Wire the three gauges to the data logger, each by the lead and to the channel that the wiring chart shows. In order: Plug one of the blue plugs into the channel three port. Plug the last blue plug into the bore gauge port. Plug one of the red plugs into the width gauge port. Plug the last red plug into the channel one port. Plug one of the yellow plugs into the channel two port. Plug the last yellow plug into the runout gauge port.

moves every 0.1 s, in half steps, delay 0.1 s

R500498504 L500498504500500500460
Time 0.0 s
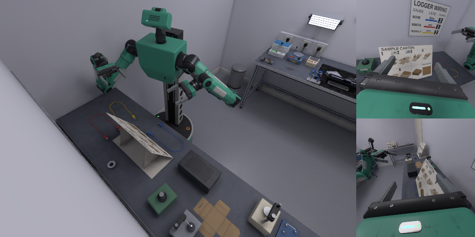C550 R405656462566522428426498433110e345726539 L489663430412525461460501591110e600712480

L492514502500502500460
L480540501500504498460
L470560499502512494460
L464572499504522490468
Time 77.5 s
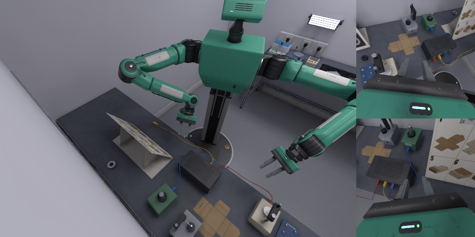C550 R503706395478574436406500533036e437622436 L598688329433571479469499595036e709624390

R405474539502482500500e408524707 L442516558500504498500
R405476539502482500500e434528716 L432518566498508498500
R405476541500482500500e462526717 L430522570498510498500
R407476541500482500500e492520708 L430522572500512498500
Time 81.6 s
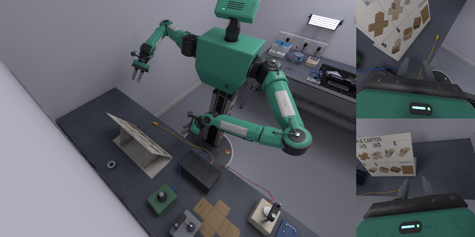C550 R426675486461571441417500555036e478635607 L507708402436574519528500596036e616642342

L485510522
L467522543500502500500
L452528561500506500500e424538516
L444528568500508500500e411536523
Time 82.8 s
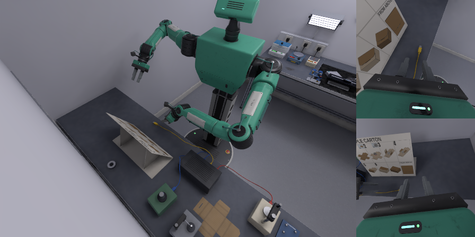C550 R426675487461571441417500555036e478635607 L474726441442575531547500588036e570658360

L454548557500508500500e442526556
L463550541500506500500e459528549
L473546525e473526539
L484538516e483520528
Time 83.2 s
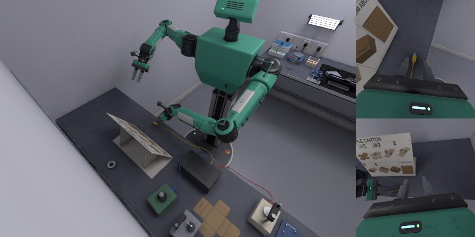C550 R426675487461571441417500555036e478635607 L464737452444576534552500585036e557663372

L494522506e492514516
hold
hold
hold
hold
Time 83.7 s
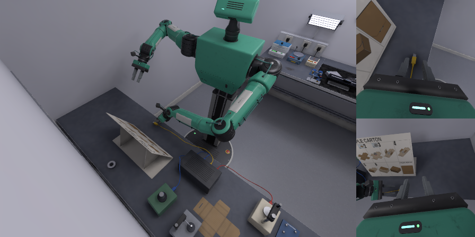C550 R426675487461571441417500555036e478636607 L462741453444576534552500585036e555667375

hold
L498518500
L494536502500502502500
L492544506
L490544508
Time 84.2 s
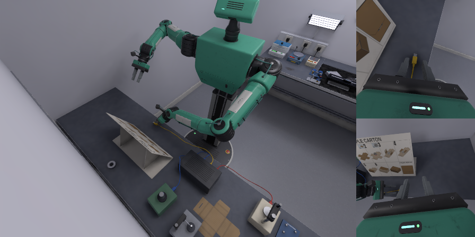C550 R426675487461571441417500555036e478636607 L461745453444575534553500585036e555669377

L490542508502500500500e485514528
L490534508e485508524
L492524508e487510522
L496520506e491510518
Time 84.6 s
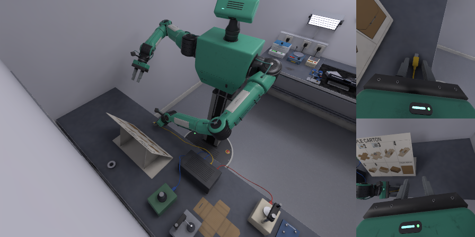C550 R426675487461571441417500555036e478635607 L458754454444575535553500585036e553673382

L498510504e494506512
Le496502506
hold
hold
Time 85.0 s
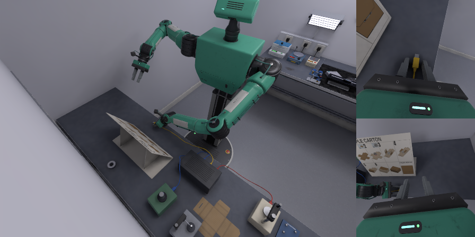C550 R426675487461571441417500555036e478636607 L457757455444575535553500585036e552674384

hold
hold
L504496500
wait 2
L502498502
hold
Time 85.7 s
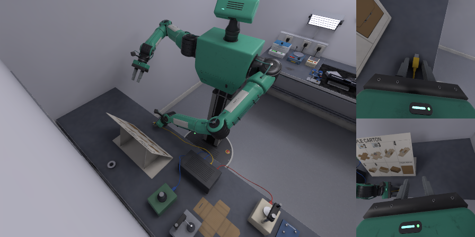C550 R426675487461571441417500555036e478636607 L457757455444575535553500585036e552674384

L502498500500500500464
hold
hold
hold
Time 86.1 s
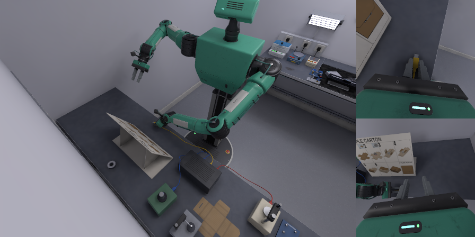C550 R426675487461571441417500555036e478636607 L457757455444575535553500585015e552674384

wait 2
L514470488
L527442475500496500500
L537424463500492500500
L543414455500490500500e542468439
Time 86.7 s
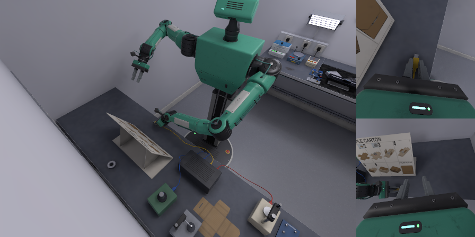C550 R426675487461571441417500555036e478636607 L459751453444575534552500586015e555672379

L545410451500488500500e544462439
L547410449498486500500e546462443
L548412447498484500500e548462445
L548412445500482500500e550460447
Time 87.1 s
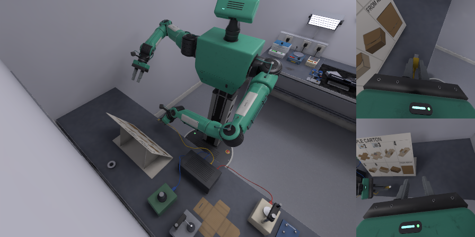C550 R426675486461571441417500555036e478635607 L469732443441575529544500590015e565665366

L550414445500482500500e549456451
L552416443500482500500
L552418441500482500500
L552418439500480500500e555452462
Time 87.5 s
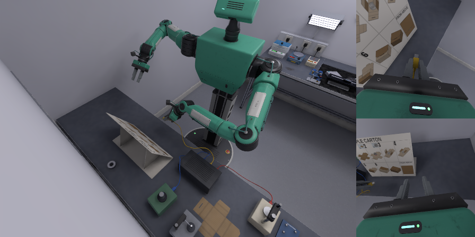C550 R426675487461571441417500555036e478635607 L479713431437575520531500595015e577656355

L552420439500480498500
L554422438500478498500
L556424434498478500500e565450470
L558426430498478500500e571446472
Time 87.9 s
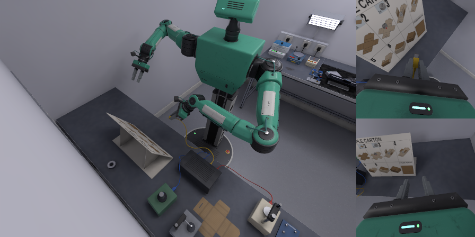C550 R426675487461571441417500555036e478635607 L490696418435575510515500599015e591646347

L558432428500478498500e577452476
L558434426500476498500e579452480
L560438422500474500500e586456484
L560444420500474500500e592460489
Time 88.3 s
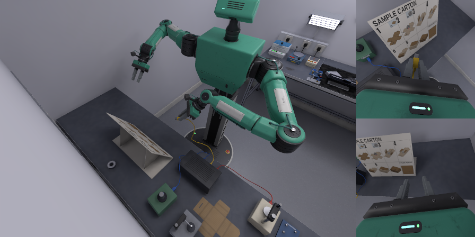C550 R426675487461571441417500555036e478635607 L503680402434575499498500600015e608636342

L563450414500474500500e594464497
L565458412500472498500e594472501
L565468406500470498500e594484509
L563478404500468500500e590488513
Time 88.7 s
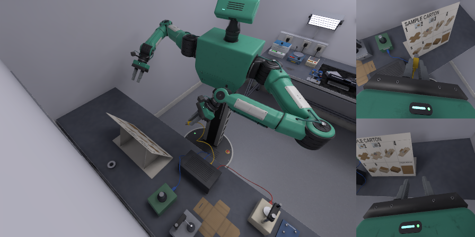C550 R426675487461571441417500555036e478636607 L516669384436575486478500598015e628628342

L559492402500468500500e588496515
L555504400498468500500e576502516
L549522397498470500500e566510516
L541534399500472500500
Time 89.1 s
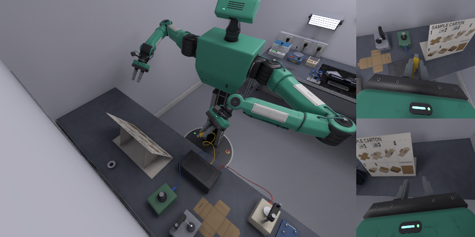C550 R426675487461571441417500555036e478635607 L529667363441575471456500590015e647627345

L531548403500474500500
L521556409500476500500
L513568412500480500500
L504574418500484500500
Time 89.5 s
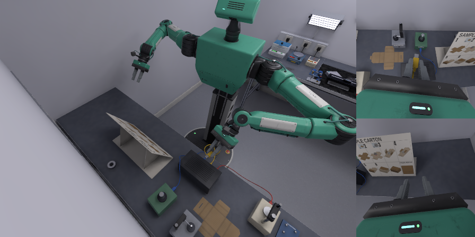C550 R426675486461571441417500555036e478636607 L537677341448576460439500579015e656632348

L498580426498486502500e486528498
L492582432498488502500e480528495
L488586436500490500500e470532493
L484590440500492500500e462538493
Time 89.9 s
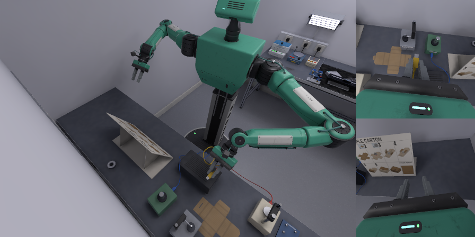C550 R426675486461571441417500555036e478635607 L537695324453575454431500572015e654638348

L480592445500492502500e456540493
L475592451500494502500
L471594455
L471594461500498500500
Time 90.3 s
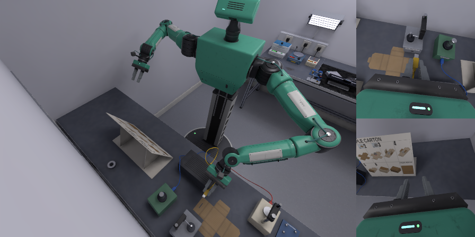C550 R426675486461571441417500555036e478636607 L533716311455576452427500568015e645646346

L473588469e448546502
L477578477500498502500e452538503
L480562483
L484546490
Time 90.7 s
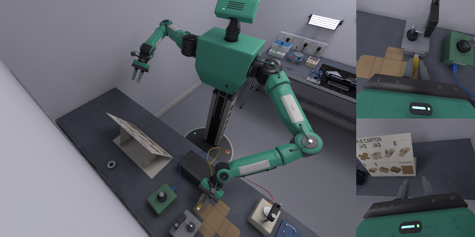C550 R426675486461571441417500555036e478635607 L528735303456576452426500567015e635656346

L492524496
hold
hold
hold
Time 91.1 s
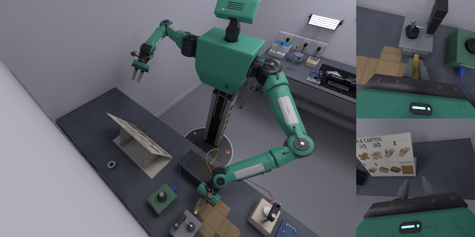C550 R426675486461571441417500555036e478636607 L526742301456575451426500567015e631660347

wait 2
L500498500
hold
L500498502
hold
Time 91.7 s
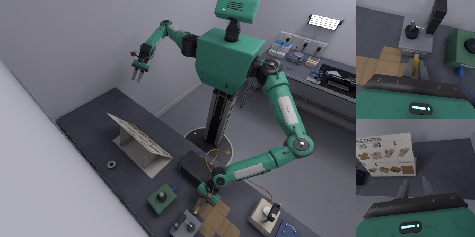C550 R426675486461571441417500555036e478636607 L526742301456575452426500567015e631660347

hold
hold
L502514498
L502530494500498498500
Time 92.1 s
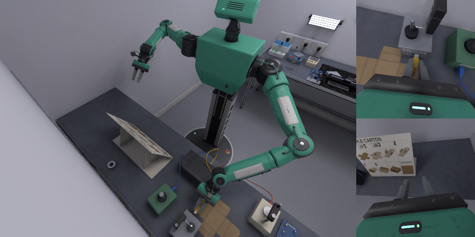C550 R426675486461571441417500555036e478636607 L526742301456575451426500567015e631660347

L504536492
L504532490
L502520494
L498508496
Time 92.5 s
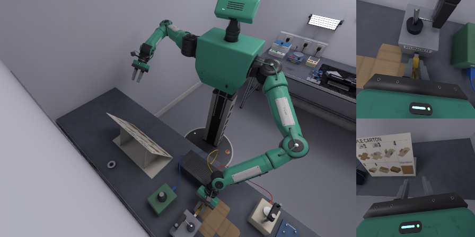C550 R426675486461571441417500555036e478636607 L526750299457576451425500567015e628664348

L496500494
L494498494e484494498
L494498492
L490500488
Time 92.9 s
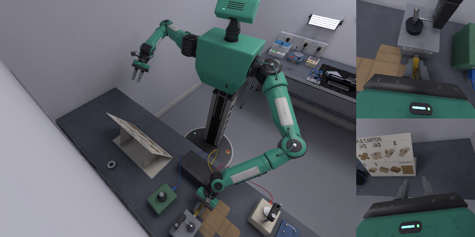C550 R426675487461571441417500555036e478635607 L525750298457576451426501567015e626664348

L488502486
L485502482
L488504488
L490504488
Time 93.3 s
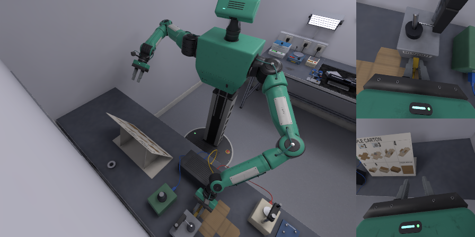C550 R426675487461571441417500555036e478635607 L523750296457576451425501567015e624664348

L494504492
hold
hold
hold
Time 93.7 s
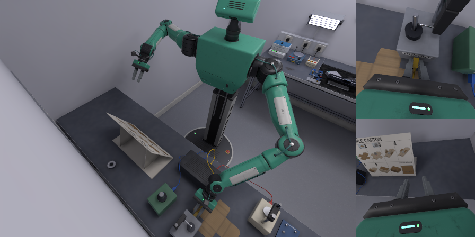C550 R426675487461571441417500555036e478635607 L523750296457576451425501567015e623664348

hold
L500504498
L504504502
L504502504
